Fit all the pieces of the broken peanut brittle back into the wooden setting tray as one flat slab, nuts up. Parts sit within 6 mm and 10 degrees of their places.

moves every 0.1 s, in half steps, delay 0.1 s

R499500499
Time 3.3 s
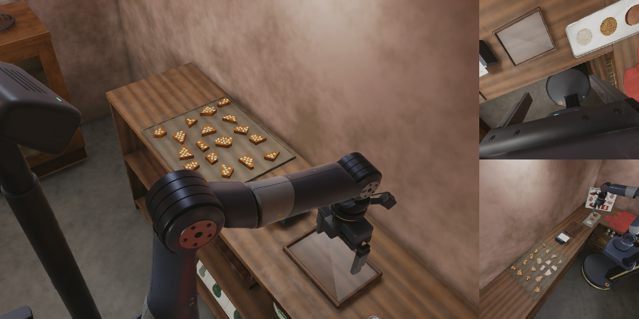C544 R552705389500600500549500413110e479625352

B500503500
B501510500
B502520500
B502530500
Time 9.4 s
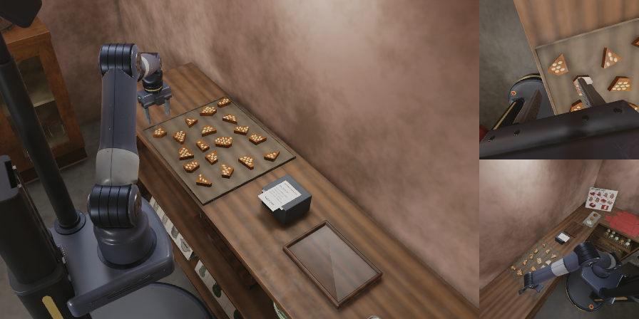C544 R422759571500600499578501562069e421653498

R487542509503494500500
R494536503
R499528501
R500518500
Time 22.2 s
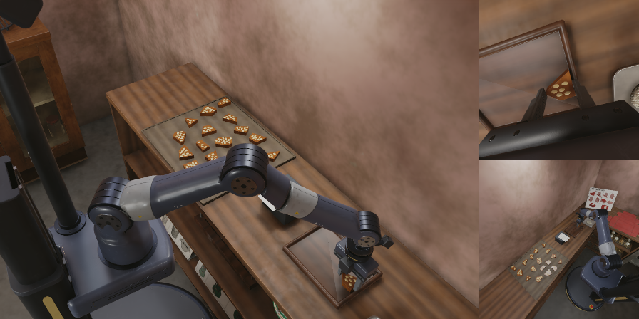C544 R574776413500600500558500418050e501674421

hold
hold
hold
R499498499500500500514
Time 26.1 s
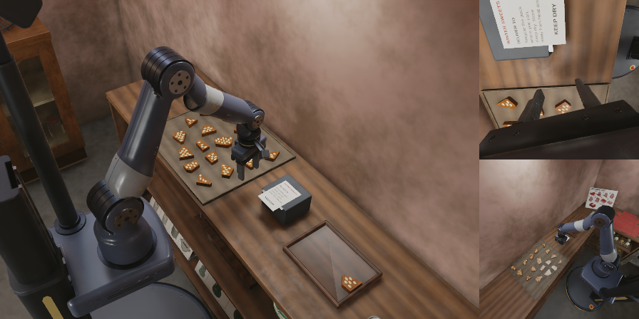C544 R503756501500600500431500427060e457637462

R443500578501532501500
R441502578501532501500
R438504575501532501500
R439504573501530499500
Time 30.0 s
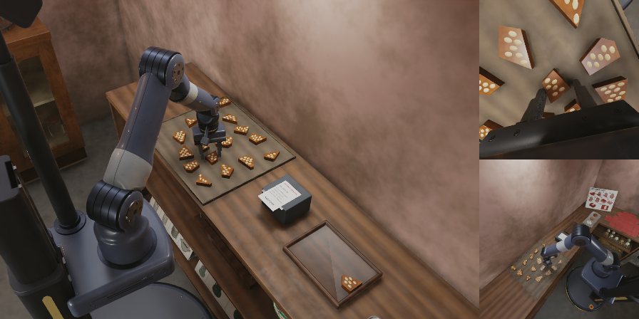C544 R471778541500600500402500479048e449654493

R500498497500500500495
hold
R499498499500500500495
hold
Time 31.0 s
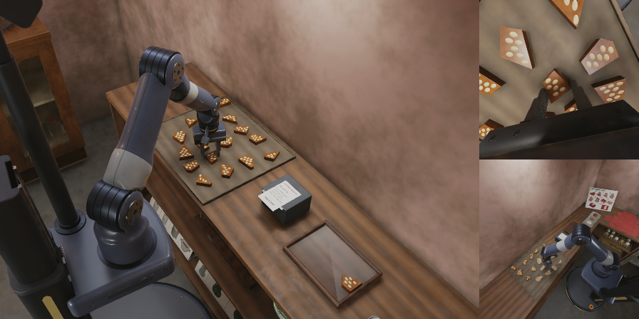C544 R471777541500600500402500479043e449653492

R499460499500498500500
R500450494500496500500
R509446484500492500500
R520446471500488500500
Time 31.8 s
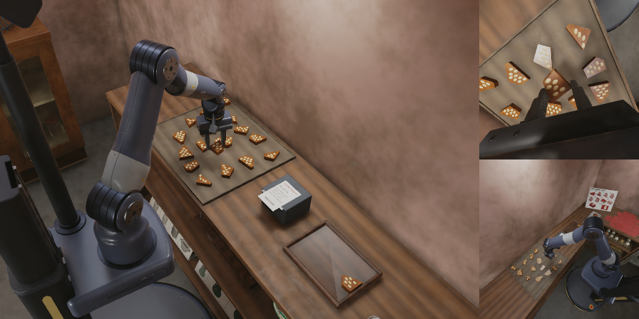C544 R478758532500600500406500467043e447642478

R553482415499478499500
R551486416499478499500
R553488415500476500500
R554490414500476500500
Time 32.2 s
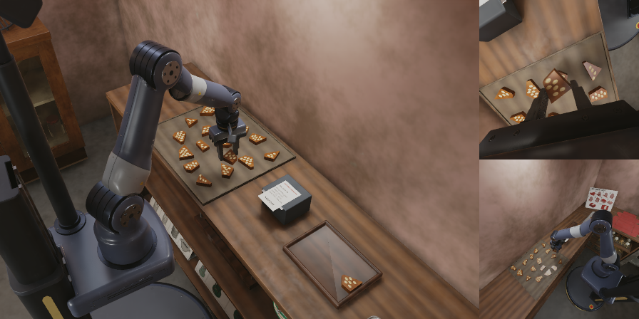C544 R490754515500600500413500451043e451637467

R555492418499474499500
R554496419497474500500
R551498419499474499500
R550498418500474500500
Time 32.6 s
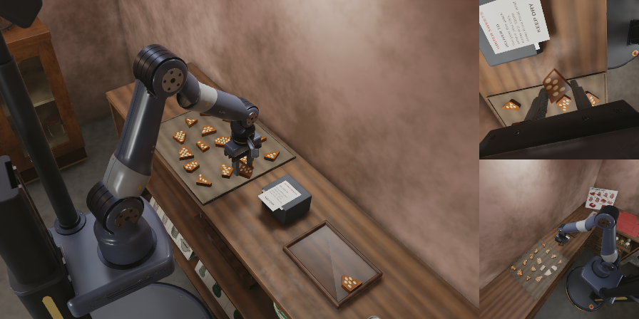C544 R502753497500600500424500435043e455635459

R553500418500472500500
R557502420499472499500
R557502420499472499500
R555500421499474499500
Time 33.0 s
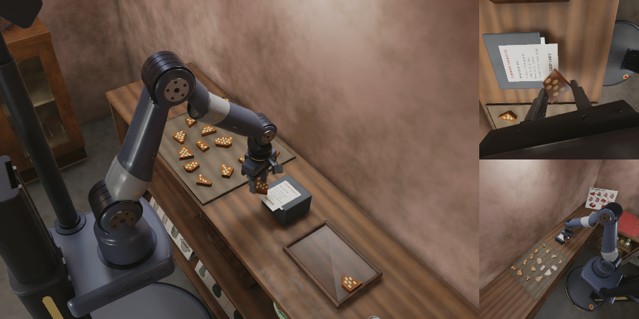C544 R514753479500600500439500421043e460635451

R554500419500474500500
R551498419500472500500
R553498418499472499500
R551498419499474499500
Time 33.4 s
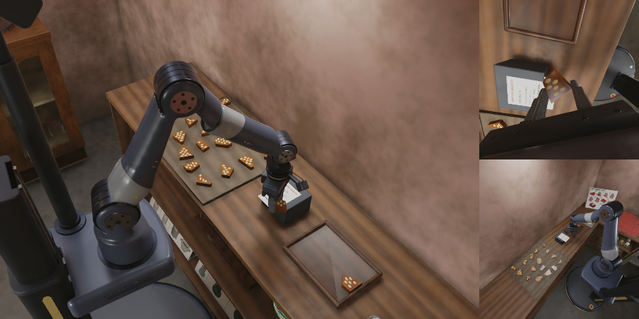C544 R526753461500600501457500410043e466637443

R553500418500474500500
R554500419500474500500
R555498421499474499500
R555498421499476499500
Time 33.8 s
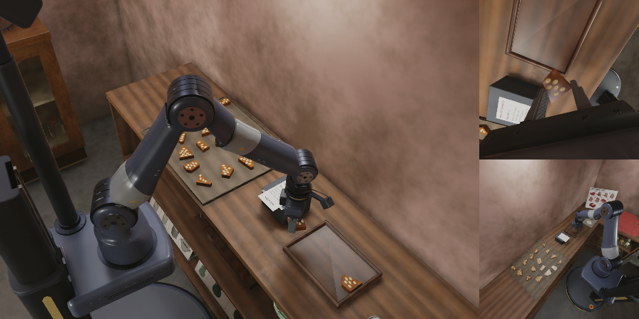C544 R538753443500600501476501403043e473641436

R554498425499476499500
R552500426499476499500
R552506426500478500500
R551514425500480500500
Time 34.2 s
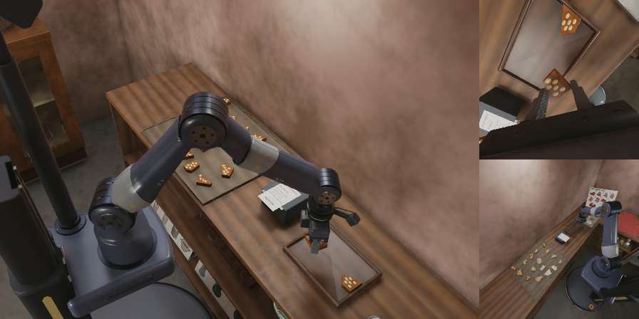C544 R550753426500600500495500400043e481646428

R544520429499482499500
R535524437499484499500
R528530448499486499500
R522536456499488499500
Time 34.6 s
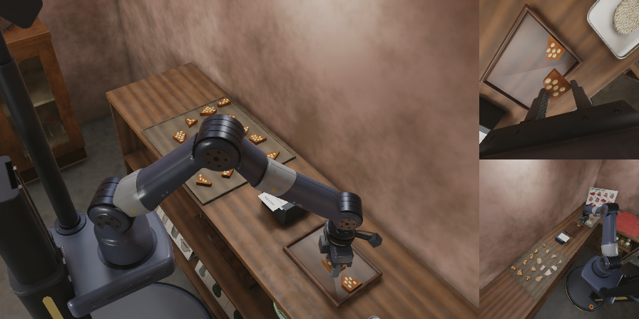C544 R560758411500600500509500400043e489655421

R513536472500492500500
R508534485500494500500
R503528495
R500522497
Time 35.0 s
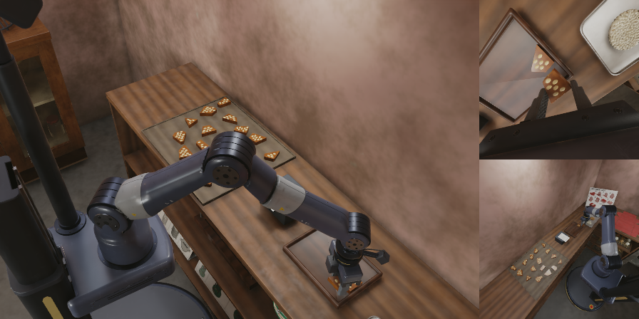C544 R564766404499600500516500401043e494662417

R497518500
R499514501
R499510501
R499506501
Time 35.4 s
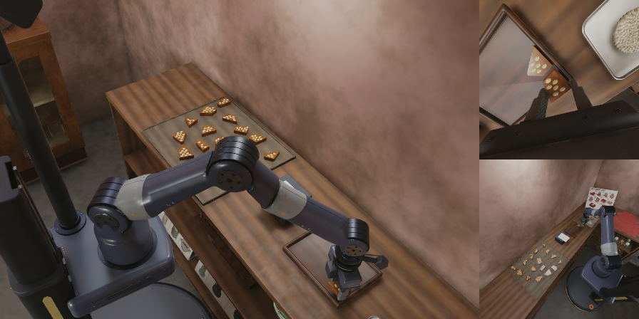C544 R564770403500600500516500401043e495665416

R497504500
R497504500
hold
hold
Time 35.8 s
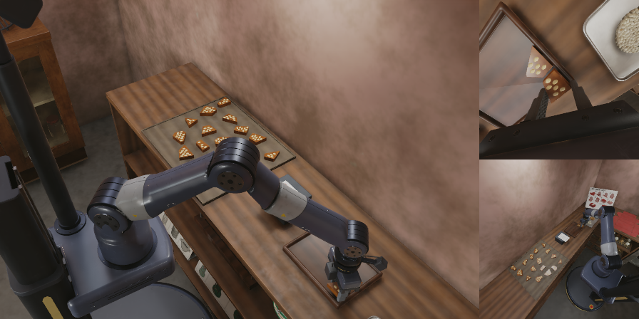C544 R564772403500600500516500401043e495665416

R500498500
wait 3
R496500501500498500500
R496504501
R497506503
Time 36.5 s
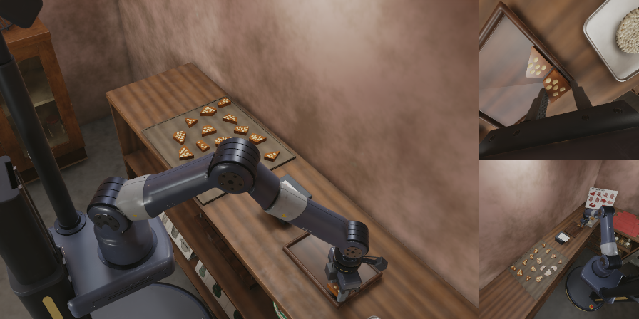C544 R564772403500600500517500401043e496666416

R499506501
R499504501
R499502501
R500500500
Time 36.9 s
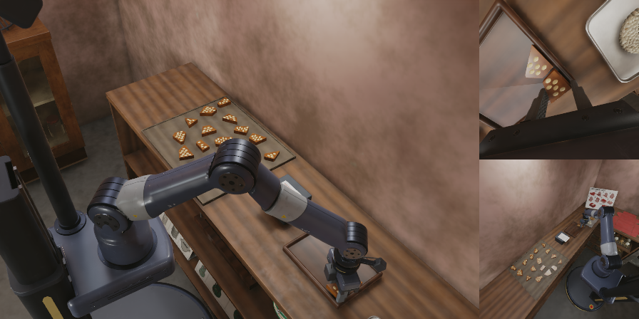C544 R564774404500600500517500401043e496666416

R501500501
hold
R500498503
hold
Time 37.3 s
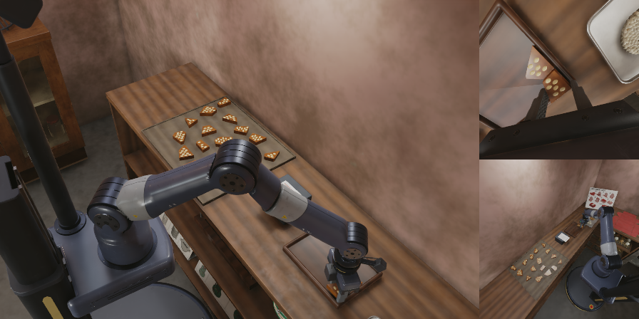C544 R564774404500600500517500401043e496667416

R501498501
hold
hold
hold
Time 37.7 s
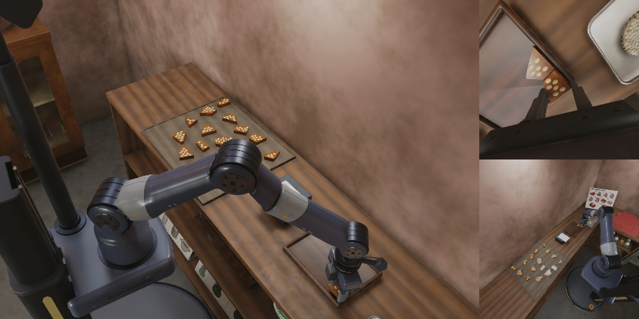C544 R565774404500600500517500401043e497667417

hold
hold
R497500503
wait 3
R499498499
R499500499
R499504499
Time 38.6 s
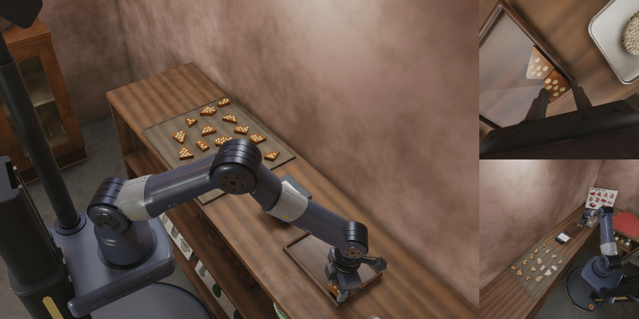C544 R565774405500600500517500401043e497667417

R499506499
R497506500
R497506500
R497504500
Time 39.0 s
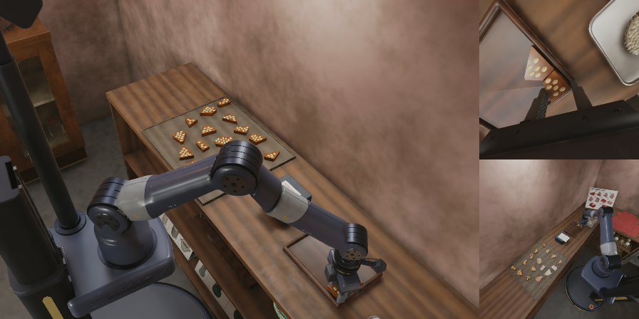C544 R565776404500600500517500401043e497668417

R497502500
R497502500
hold
hold
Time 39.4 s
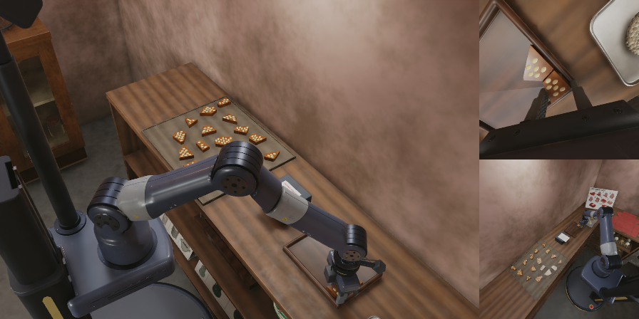C544 R564777404500600500517500401043e497668416

R499498501500500500514
R499498501500500500510
hold
hold
hold
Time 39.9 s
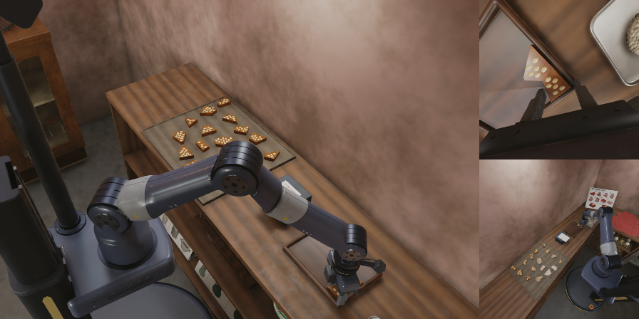C544 R564777404500600500517500401053e497668417

hold
R499494499
R499490499
R500480500
R499470501
R497460503500498500500
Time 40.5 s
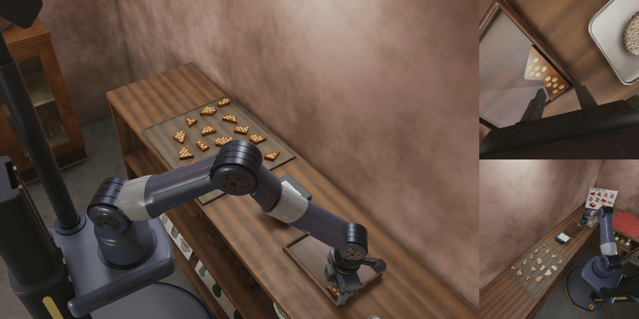C544 R565775404500600500517500401053e497667417

R494454505
R490450519500498500500
R485450537500496500500
R480456561500496500500
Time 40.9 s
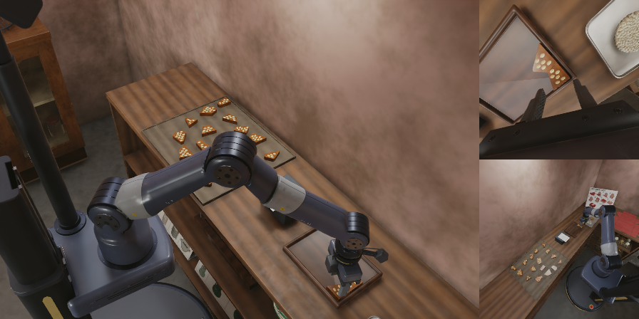C544 R564765406500600500519500402053e493661418

R477462577500496500509
R474472585500494500500
R471484590500494500500
R468492593500494500500
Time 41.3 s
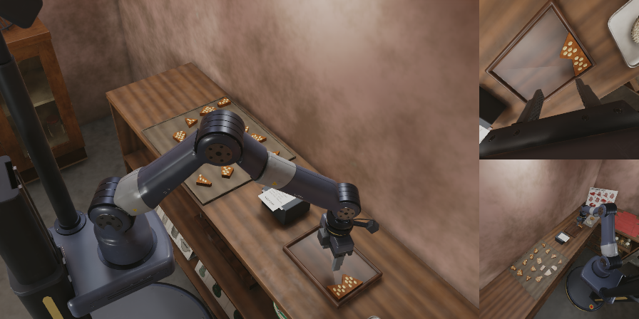C544 R559757422500600500522500403062e487653427

R467494594500492500500
R467498592503492500500
R470500589503492500500
R473498589500492500500
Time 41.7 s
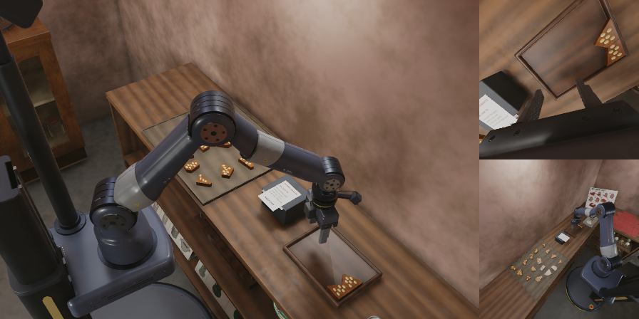C544 R552756443500600500528500404062e483649436

R472496592500494500500
R471500593501494501500
R471502596501492501500
R471500593500492500500
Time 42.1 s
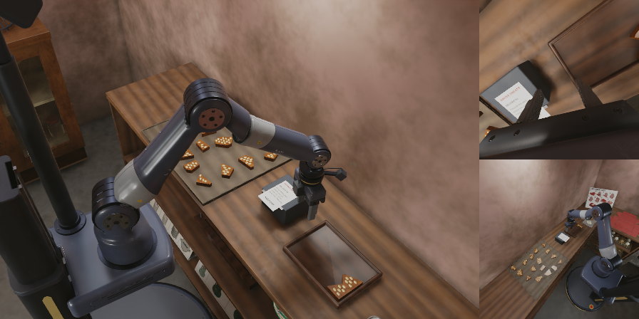C544 R546756463500600500533500405062e480648446

R468498590501492499500
R464498586501492499500
R464498586501492501500
R468498590501492501500
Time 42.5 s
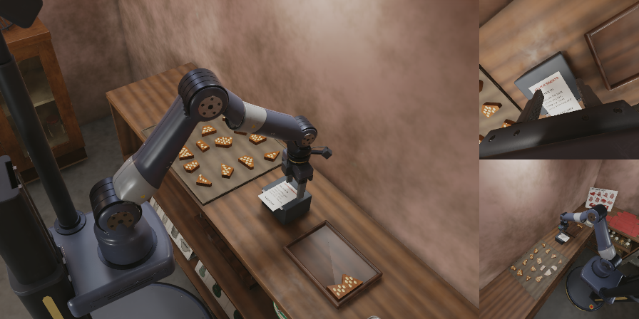C544 R539756484500600500538499408062e477648456

R472500592500492500500
R471498593501492499500
R468498593501492501500
R470498592501492501500
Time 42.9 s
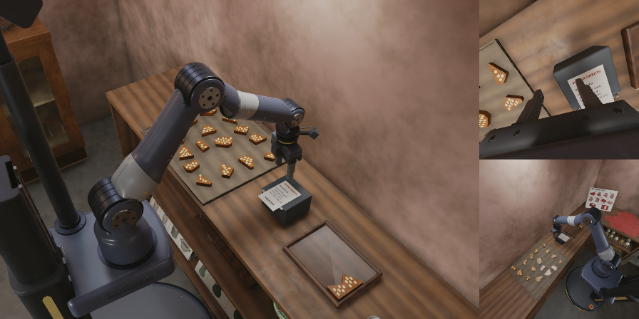C544 R533756504500600499544499410062e474650466

R473500589501492499500
R473500589501492499500
R471498588500494500500
R468496590500494500500
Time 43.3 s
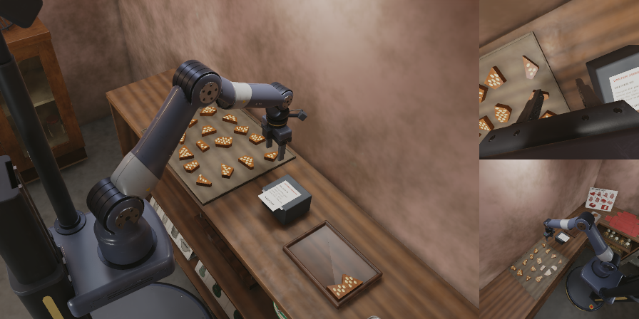C544 R527756525500600500550500413062e472655477

R467498592501492501500
R468504593503492500500
R474510591501494499500
R474516582500496500500
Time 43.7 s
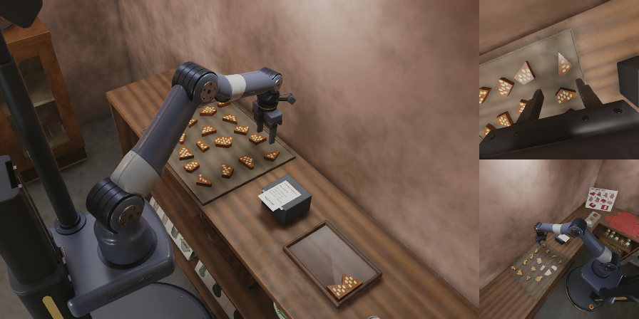C544 R520757546500600500554500416062e469663488

R475520574501496501500
R478524560503496500500
R485528543501496499500
R490532528
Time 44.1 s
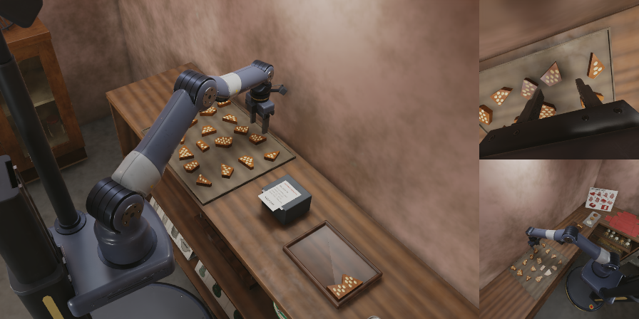C544 R515761563500600500557500418062e468676497

R496532514500498500500
R501528504
R500524500
R499518499
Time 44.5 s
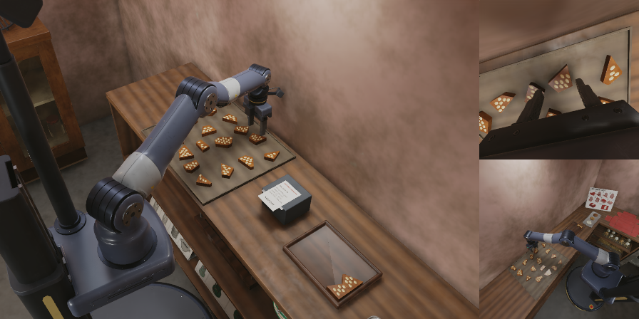C544 R513769567500600499558499419062e468683501

R500514497
R501508499
R501506499
R499504499
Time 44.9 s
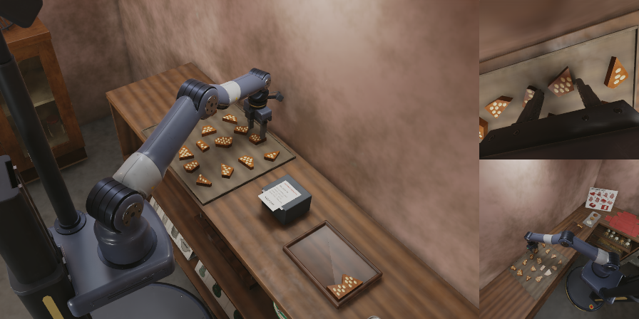C544 R514772567500600499558499419062e469685502

R497504497
hold
hold
hold
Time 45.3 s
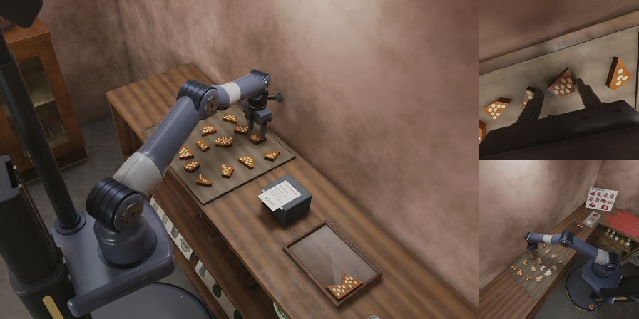C544 R513774567500600499558500419062e469686502

hold
hold
R500496494
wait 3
R501502499
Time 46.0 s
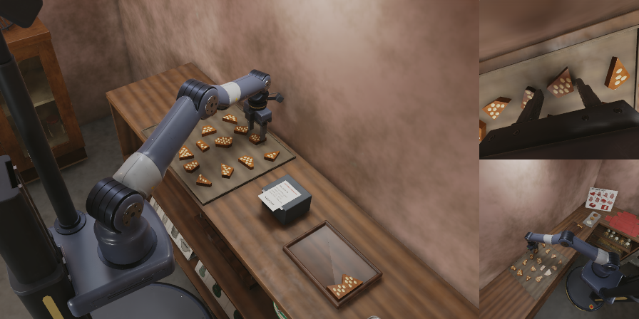C544 R514773567500600499558500419062e469685502

R501504499
R500508497
R500510497
R500514497
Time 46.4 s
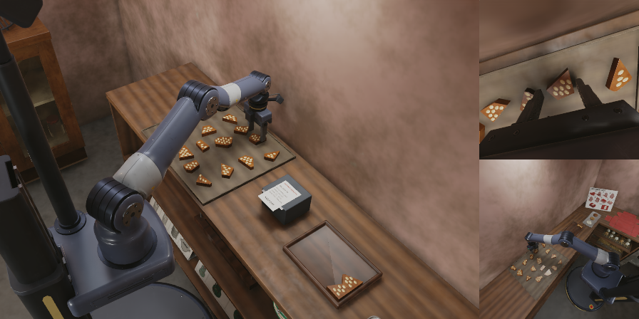C544 R514775567500600499558499419062e469686502

R500512497
R499508499
R499504499
hold
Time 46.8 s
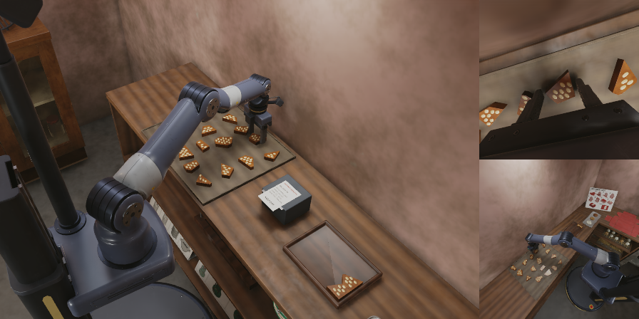C544 R514778567500600499558499419062e469688502

hold
R500498497501498499495
hold
R499496499500500500495
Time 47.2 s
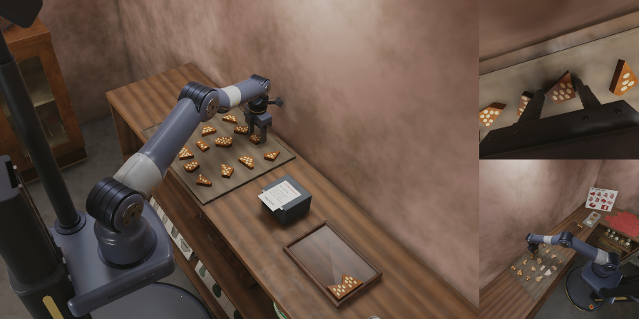C544 R514778567500600500559500419057e469688502

hold
R499498499501500501495
hold
R499498496500500500495
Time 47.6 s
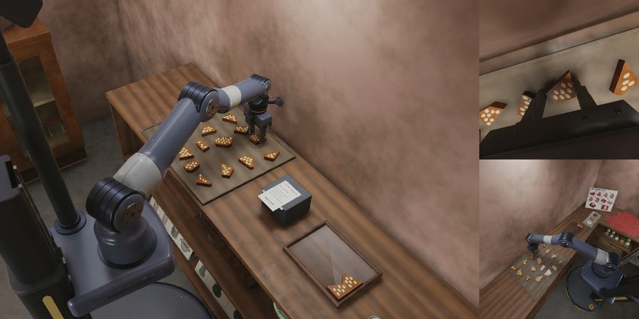C544 R514778567500600500559500419051e469688502

hold
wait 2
R500496497
R500490497
R499480499
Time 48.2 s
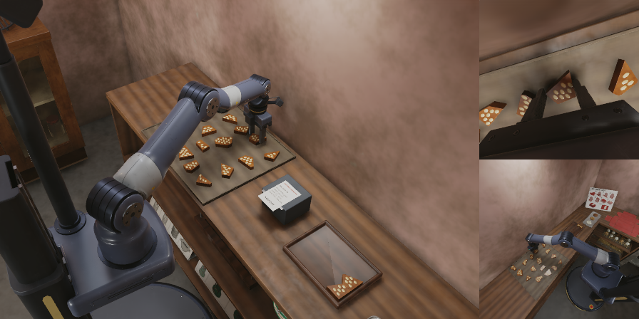C544 R514778567500600500559500419051e469687502

R499470499
R500462497500502500500
R503454495500506500500
R508446482500510500500
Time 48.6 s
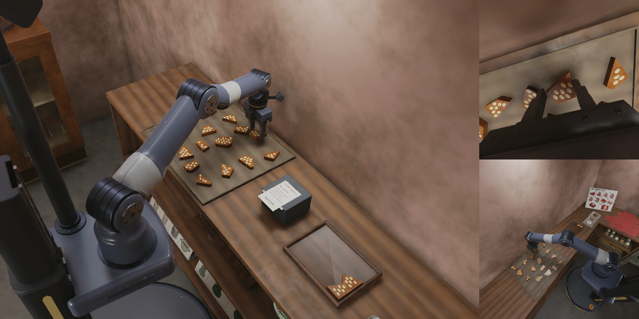C544 R514771567500600500558500418051e469684501

R514444468500516500500
R524446452500520500500
R532452439500524500500
R539464427500528500500
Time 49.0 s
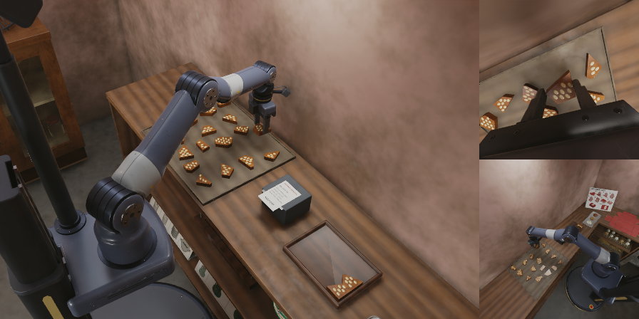C544 R518759559500600500547500412051e469675496

R544476417500530500500
R543484413500530500500
R541486414500530500500
R542490412500532500500
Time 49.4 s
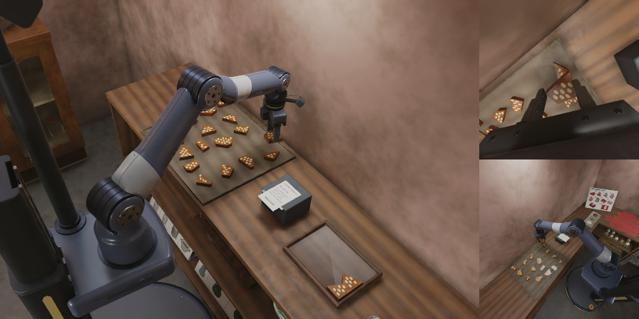C544 R528755541500600500525500403051e473665486

R543492407500536500500
R542496406499536501500
R543500407497534500500
R547500412499536499500
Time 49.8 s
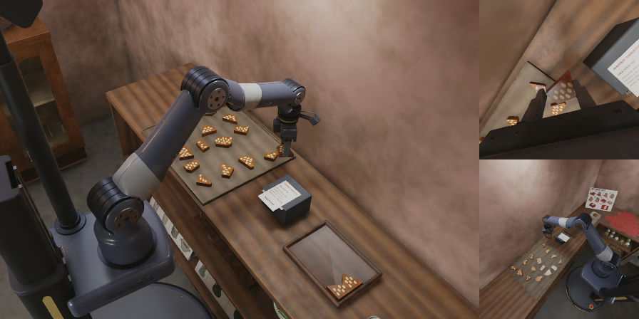C544 R537754521499600500499500400051e476659476

R546498416500536500500
R543498416500534500500
R540500416499536499500
R537498418499536499500
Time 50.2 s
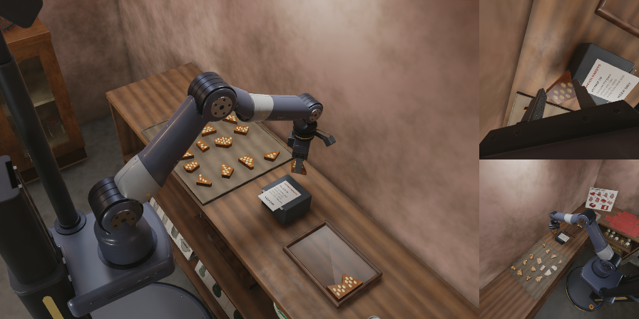C544 R547754503500600500472500404051e481657466

R538496417500536500500
R540498416500534500500
R543500413500534500500
R543498416500536500500
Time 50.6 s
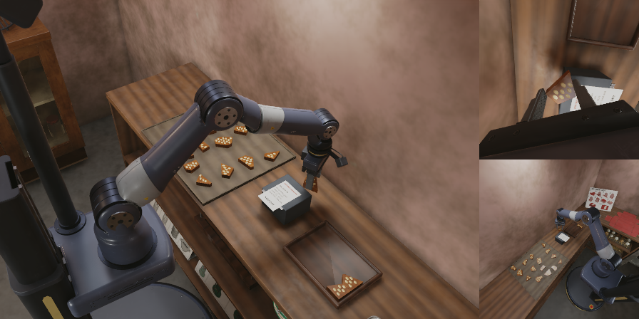C544 R556754484499600500447500415051e486657458

R543496416499536499500
R541498414499536499500
R542496412500536500500
R542498412500534500500
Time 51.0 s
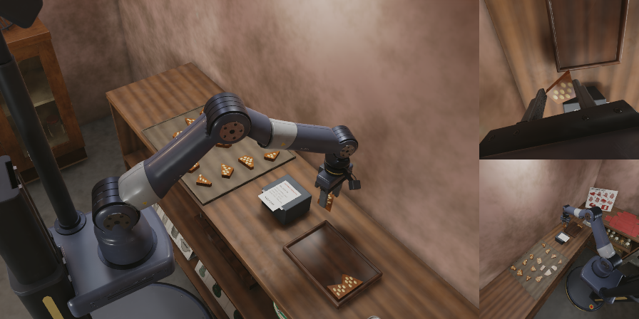C544 R566754466500600500425500434051e491660449

R542502412500532500500
R543502413499532499500
R544500415499532499500
R544502417499532499500
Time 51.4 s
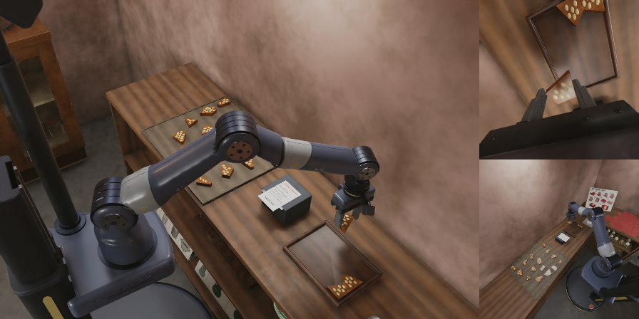C544 R576754446499600500411499454051e496666439

R541508417500530500500
R537514424500526500500
R535518434499522499500
R527524446499518499500
